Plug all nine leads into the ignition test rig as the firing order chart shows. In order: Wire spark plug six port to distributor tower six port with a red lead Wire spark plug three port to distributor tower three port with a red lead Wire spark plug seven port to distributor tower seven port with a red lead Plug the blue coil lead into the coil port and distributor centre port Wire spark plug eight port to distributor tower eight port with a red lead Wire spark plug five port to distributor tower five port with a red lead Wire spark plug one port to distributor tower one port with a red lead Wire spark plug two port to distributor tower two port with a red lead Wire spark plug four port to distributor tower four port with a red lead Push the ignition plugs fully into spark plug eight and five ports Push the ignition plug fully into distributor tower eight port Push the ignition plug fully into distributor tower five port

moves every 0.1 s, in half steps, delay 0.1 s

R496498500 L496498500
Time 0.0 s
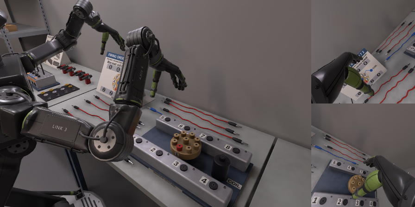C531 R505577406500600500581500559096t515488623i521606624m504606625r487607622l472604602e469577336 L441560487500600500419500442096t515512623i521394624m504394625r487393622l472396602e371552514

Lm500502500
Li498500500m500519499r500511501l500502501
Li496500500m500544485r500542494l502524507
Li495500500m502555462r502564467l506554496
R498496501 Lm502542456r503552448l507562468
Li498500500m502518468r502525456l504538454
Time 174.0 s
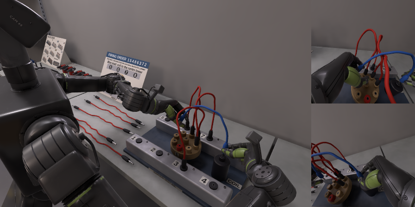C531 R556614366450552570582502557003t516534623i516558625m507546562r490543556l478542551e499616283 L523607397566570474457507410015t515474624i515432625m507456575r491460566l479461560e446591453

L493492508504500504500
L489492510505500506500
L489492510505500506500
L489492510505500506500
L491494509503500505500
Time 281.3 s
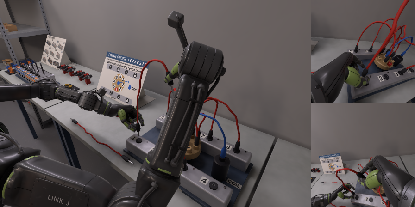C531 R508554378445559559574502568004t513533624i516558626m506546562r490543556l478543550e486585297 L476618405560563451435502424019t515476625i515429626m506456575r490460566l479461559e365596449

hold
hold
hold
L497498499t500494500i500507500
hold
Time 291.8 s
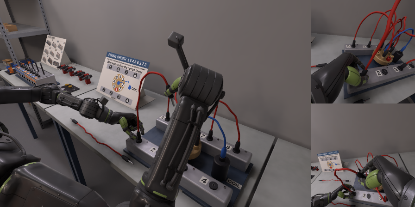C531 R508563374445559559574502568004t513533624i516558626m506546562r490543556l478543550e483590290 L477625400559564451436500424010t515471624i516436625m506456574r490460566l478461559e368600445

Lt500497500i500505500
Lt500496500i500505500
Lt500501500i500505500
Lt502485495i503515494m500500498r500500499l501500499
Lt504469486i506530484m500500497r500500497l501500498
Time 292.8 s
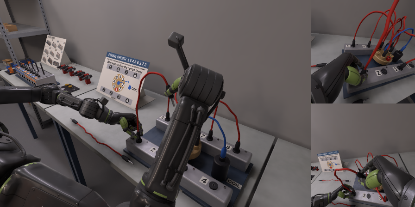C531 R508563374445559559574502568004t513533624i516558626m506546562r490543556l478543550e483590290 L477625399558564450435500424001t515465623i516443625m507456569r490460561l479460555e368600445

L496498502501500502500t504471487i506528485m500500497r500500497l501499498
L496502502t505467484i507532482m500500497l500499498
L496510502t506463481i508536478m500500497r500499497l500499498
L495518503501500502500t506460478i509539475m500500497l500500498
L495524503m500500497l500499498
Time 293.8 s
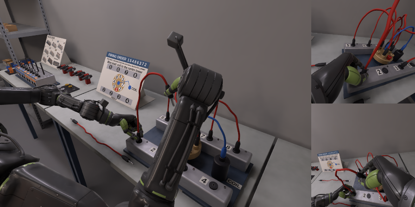C531 R508562374445559559574502568004t513533624i516558626m506546562r490543556l478543550e483590290 L477627399558564450435500424001t517465623i517443625m507455563r490458556l478458551e368601445

L495502503e505490502
L494494501
L495488503
L495486503
hold
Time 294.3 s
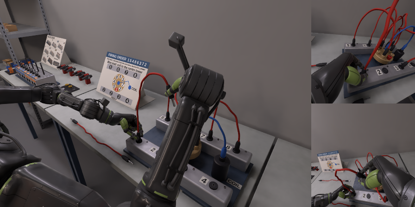C531 R508563374445559559574502568004t513533624i516558626m506546562r490543556l478543550e483590290 L477626399557566451435499424001t515465623i516443625m507455563r490457556l478458551e368599445

hold
hold
R497502499
R500510500500502500500
R504520500501502502500
R506528499504502503500 L495490503t508460478
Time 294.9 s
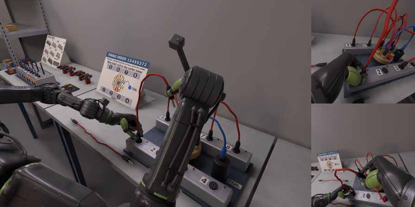C531 R509565374445559560574502567004t513533624i516558626m506546562r490543556l478543550e482592289 L477626399557566451435499424001t515465623i516443625m507455563r490457556l478458551e368599445

R506532499504502503500
R506534499502504504500
R508536498502504504500 L495492503
R510536497504502503500
R509536500504502503500
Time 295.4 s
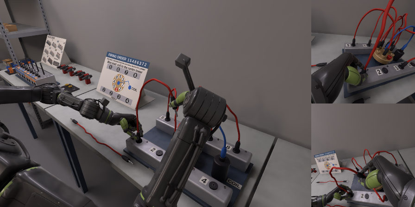C531 R512573374445555562576503565004t513533624i516558626m506546562r490543556l478543550e479597288 L477626399557566451435499424001t515465623i516443625m507455563r490457556l478458551e368599445

R508534503503504505500
R508534507503504505500
R507536510504504504500
R506538513504506504500
R507538514504506504500
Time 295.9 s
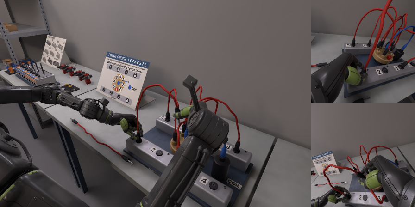C531 R515584375444551566578504563004t513533624i516558626m506546562r490543556l478543550e476604288 L477626399557566451435499424001t515465623i516443625m507455563r490457556l478458551e368599445

R507536514505506506500
R506536513504504507500
R505534511503504505500
R503534510504504503500
R502532508504504503500
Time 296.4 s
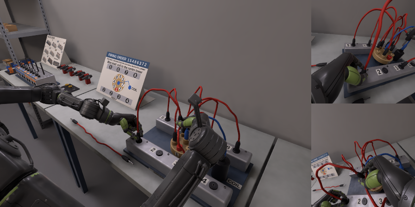C531 R519596379445544571580506559004t513533624i516558626m506546562r490543556l478543550e472612291 L477626399557566451435499424001t515465623i516443625m507455563r490457556l478458551e368599445

R499530507
R496528506501502502500
R496528504501502502500
R496526504501502502500
R496524504501502502500t504525491i504475489l501499501
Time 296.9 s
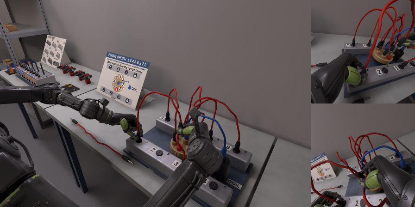C531 R519604381446542573582507557004t513533624i516558626m506546562r490543556l478543550e470617291 L477626399557566451435499424001t516465623i516443625m507455563r490457556l478458551e368599445

R497518504501502502500t504523492i504477490
R496510502t505527489i505473487
R496504500t504523492i503477490
hold
Lt509461477i509539475
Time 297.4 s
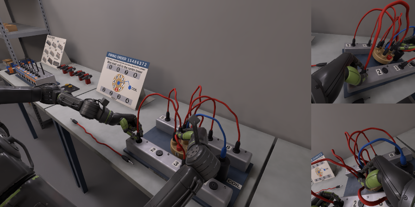C531 R519608382446541573582507557004t513533624i518558626m506546562r490543556l478542551e468618292 L477626399557566451435499424001t516465623i516443625m507455563r490457556l478458551e368599445

hold
hold
L496492502
hold
hold
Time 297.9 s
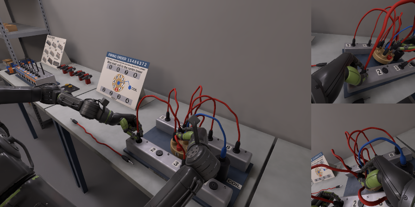C531 R519608382446541573582507557003t512533624i520558626m506546562r490543556l478542551e468618292 L477626399557566451435499424001t516465623i516443625m507455563r490457556l478458551e368599445

R496498500499500503500
R496500497497500504500
R495504494493500508500
R492506493489500510500
R492506493491500509500
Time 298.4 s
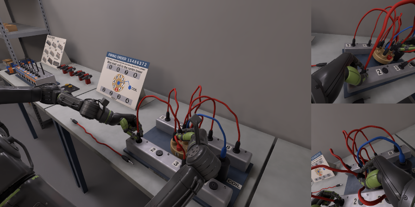C531 R519610381444541572582514556003t512534624i520558626m506546562r490543556l478542551e469617291 L477626399557566451435499424001t516465623i516443625m507455563r490457556l478458551e368599445

R493504495495500507500
R496502496496500504500
hold
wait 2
R496498502
R496500502498500501500
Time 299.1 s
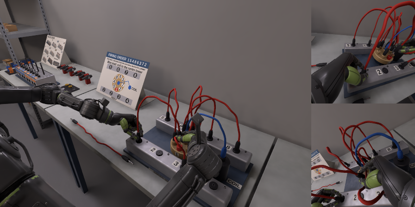C531 R518611380442542570581519555003t512534624i520558626m506546562r490543556l478542551e470616290 L477626399557566451435499424001t516465623i516443625m507455563r490457556l478458551e368599445

R496504502497500504500
R496508502496500504500
R496512500
R497514499496500502500
R497514499
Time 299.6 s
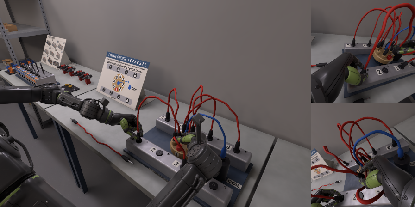C531 R518613380441542569581523555003t511534624i520558626m506546562r490543556l478542551e470616290 L477626399557566451435499424001t516465623i516443625m507455563r490457556l478458551e368599445

R496512502
R496512500t506524491i500475489m500499501
R496514500t506529488i501471485
Rt506533485i502467482
Rt507537482i505463479
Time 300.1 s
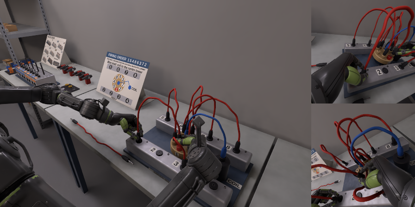C531 R519615381441542569581523554003t512534624i518558626m506545563r490543556l478542551e469616291 L477626399557566451435499424001t516465623i516443625m507455563r490457556l478458551e368599445

Rt509541479i507460475
Rt510544475i508457471
hold
R495514498497498499500t510544475i508456471
R495516498499498498500
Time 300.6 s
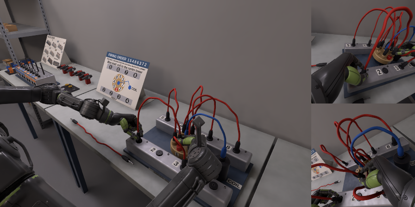C531 R519615381441542569581523554002t511534624i517558626m506545563r490543556l478542551e469616291 L477626399557566451435499424001t516465623i516443625m507455563r490457556l478458551e368599445

R493516499502500495500
R493518499503500492500
R496520500505500491500
R496518500507500492500
R496514500505500493500
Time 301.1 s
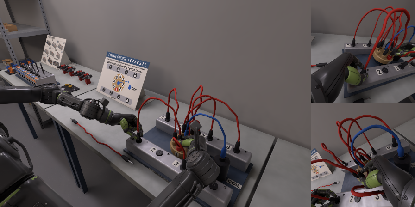C531 R519617381444542572582514555002t513535624i517559626m506545563r490543556l478542551e467620291 L477626399557566451435499424001t516465623i516443625m507455563r490457556l478458551e368599445

R496512502502498495500
hold
hold
hold
R496512500
